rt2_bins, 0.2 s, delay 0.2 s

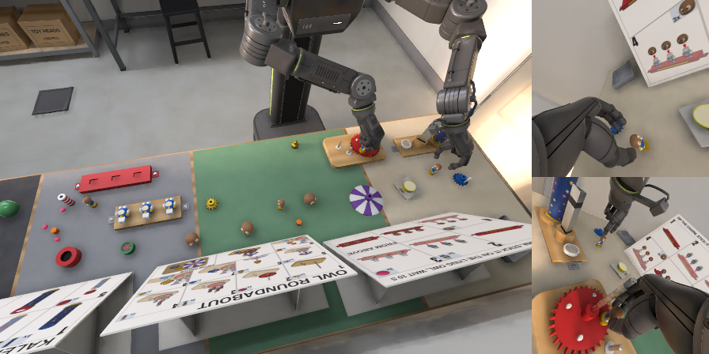R 575 16 69, 0 1 -100, 90 44 0, 14, tips 12 25 104, 19 51 106, 5 51 105, -9 36 47, -19 36 43. L 694 228 73, 0 0 -100, -83 -55 0, 36, tips 12 -15 104, 20 -64 106, 5 -63 106, -8 -34 56, -18 -33 50. Base. Camera 985 -435 726, -48 14 -87, 23 97 3

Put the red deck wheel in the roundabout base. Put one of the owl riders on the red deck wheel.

0 128 128 128 128 128 128 254 128 128 128 128 128 128 128 128 128 128 128 128 128 128 128 128 128 128 128 128 128 139 128 128 128 128 128 128 128 128 128 128 128 128 128 128 128 128 128 128
